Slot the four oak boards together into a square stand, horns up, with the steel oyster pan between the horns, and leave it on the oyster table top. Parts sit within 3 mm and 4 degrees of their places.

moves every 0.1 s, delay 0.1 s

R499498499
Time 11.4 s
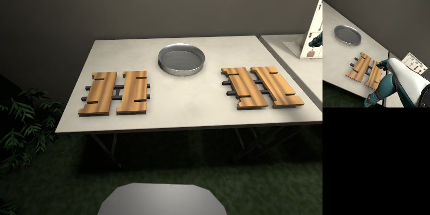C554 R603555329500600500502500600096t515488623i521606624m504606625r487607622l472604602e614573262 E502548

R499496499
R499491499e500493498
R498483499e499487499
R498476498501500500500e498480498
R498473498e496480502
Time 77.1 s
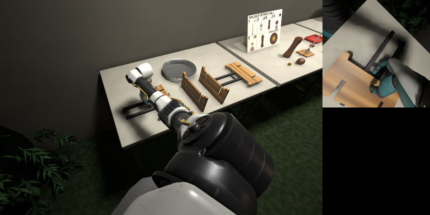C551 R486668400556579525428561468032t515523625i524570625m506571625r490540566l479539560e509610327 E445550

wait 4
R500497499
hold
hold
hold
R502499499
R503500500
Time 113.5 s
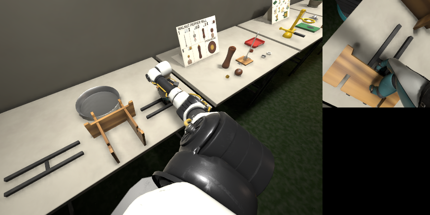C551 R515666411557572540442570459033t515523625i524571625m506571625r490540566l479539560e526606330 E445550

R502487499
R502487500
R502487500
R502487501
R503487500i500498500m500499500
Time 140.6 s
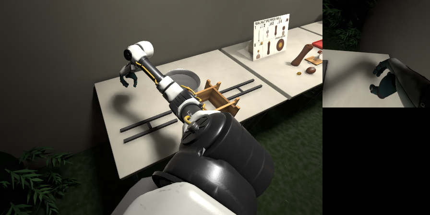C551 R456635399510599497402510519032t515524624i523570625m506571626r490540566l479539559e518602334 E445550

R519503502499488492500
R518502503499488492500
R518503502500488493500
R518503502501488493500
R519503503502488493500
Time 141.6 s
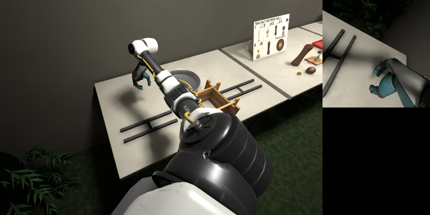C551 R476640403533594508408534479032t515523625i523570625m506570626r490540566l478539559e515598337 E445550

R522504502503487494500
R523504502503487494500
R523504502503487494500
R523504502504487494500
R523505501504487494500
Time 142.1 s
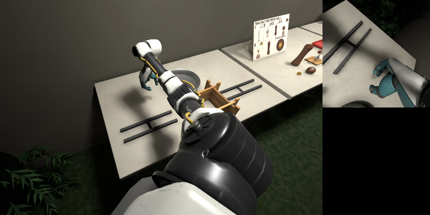C551 R487643406539590520418544462032t515523625i523570625m506570626r490540566l478539559e519599337 E445550

R524505502504487494500
R525505503503488494500
R524505503504488494500
R523506502504488494500
R522507501504487494500
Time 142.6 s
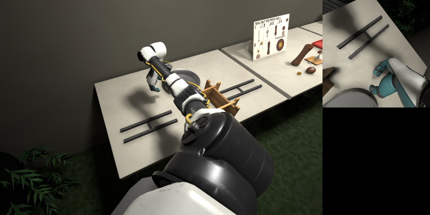C551 R498646408542584535433554449032t515523625i523570625m506570626r490540566l478539559e526600335 E445550

R522508501504487494500
R521509501505488494500
R521509502505489494500
R519510503505489495500
R517512504504489495500
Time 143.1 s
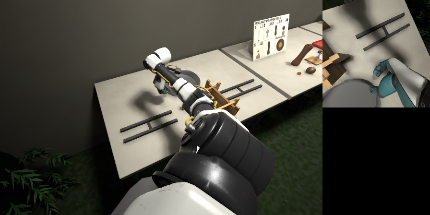C551 R509651411541577549450564442032t515523625i523570625m506570626r490540566l478539559e534602333 E445550

R513516506505490495500
R510519508505491496500
R506517508504493498500
R504513506503495498500
R502505503502497499500
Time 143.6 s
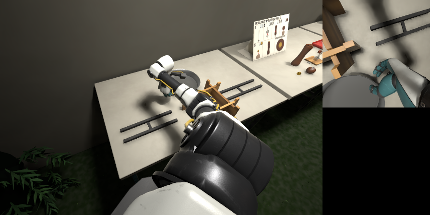C551 R514660415537570560463571440032t515523625i523570625m506570626r490540566l478539559e534605330 E445550

R500501500
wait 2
R500498498
R500499499
R501501501
R501503503
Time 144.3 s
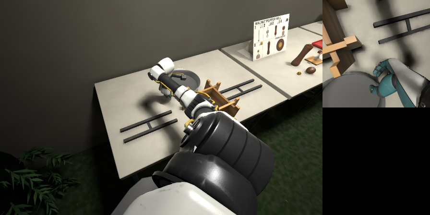C551 R514661416537569562465572440032t515523625i523570625m506570626r490540566l478539559e533605330 E445550

R501503503
R501503503
R501503502
R501503502
R501503502
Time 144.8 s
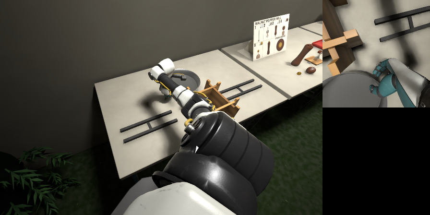C551 R515664418537569562465572440032t515523625i523570625m506570626r490540566l478539559e529605331 E445550

R501503502
R501502502
R501502502
R502502503
R501502503
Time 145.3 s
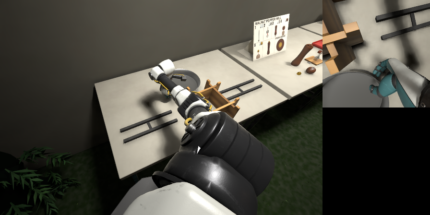C551 R516666420537570562465572440032t515523625i523570625m506570626r490540566l478539559e526605332 E445550

R502502502
R501503502
R502503502
R502503502
R502501502
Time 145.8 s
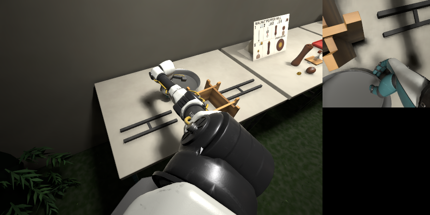C551 R517668422537569562465572440032t515523625i523570625m506570626r490540566l478539559e522604333 E445550

R501500501
hold
hold
hold
Rt500506500i500496500m500494500
Rm500499500
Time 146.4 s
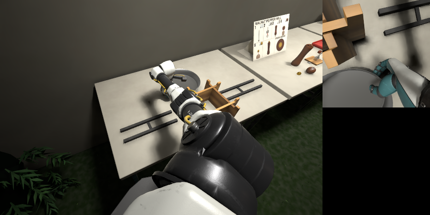C551 R517669423537570562465572440028t515526625i523568625m506569626r490540566l478539559e520603334 E445550

R501498498500501500500t500506500i500495500
Rt500505500i500495500
Rt500505500i501500500
Rt500505500i500501500
Rt500505500
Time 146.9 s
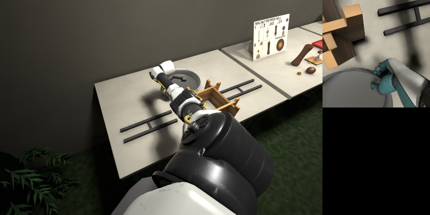C551 R517669423537570561464572440020t515533625i524566625m506570626r490540566l478539559e520603334 E445550

Rt500505500
Rt500505500
Rt500505500
Rt500505500
Rt500503498i500498499m500497499
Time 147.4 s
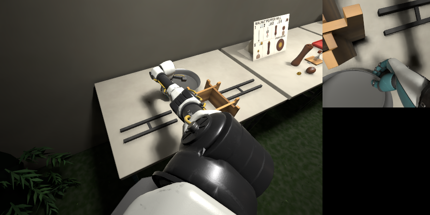C551 R517669423537570562464572440013t515540625i523567626m506570626r490540566l478539559e520603334 E445550

Rt502516494i499490498m500490497r500500498l501500499
Rt502520491i499487497m500487496r500500497l501500497
Rt501513495i499492498m500491497r500500497
Rt501513494i499494498r500500497
Rt501515493i499494498m499492497l500501498
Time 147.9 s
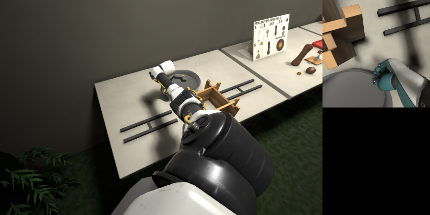C551 R517669423537570561464572440003t516546623i523561624m507565625r490540563l479539556e520603334 E445550

Rt502516492i499493498m499491497r500501498
Rt502517492r500501498
hold
Rt502519491i499492497m500490496l500500499
Rt502520490i499491497m500489496r500501499
R500496498
R500494497t503522489i499490497m500488496l500500499
R501493497t503523488i498490497r500500499
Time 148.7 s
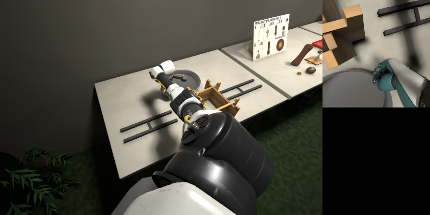C551 R517669423537570561464571440002t516546623i524561624m506565624r490542560l479540554e520603334 E445550

R501492498t503524487m499488495
R500491498t503525487i498489496r500500499
R499491498
R499492497t503526485i498488495m500487495l500501499
R500492497t504527484i498487495r500500499
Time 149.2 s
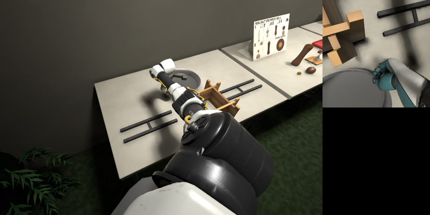C551 R517666423537570561464571440000t516546623i523560624m506563624r490542559l478541553e522603333 E445550

Rt504528483
Rt504529482i498487495m499487495
Rt504530482r500501499
Rt504531481i498486495m499486495
Rt504532480i498485494m500486494l500500499
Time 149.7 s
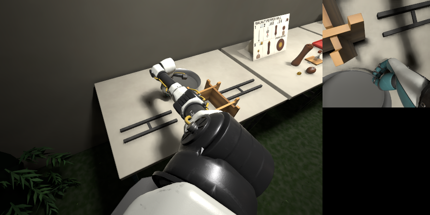C551 R517666422537570561464571440000t516547623i523560624m505563624r490543557l478541552e523603333 E445550

hold
Rt505534478m500486494r500500499
hold
Rt505535477i497484493m499485494
hold
hold
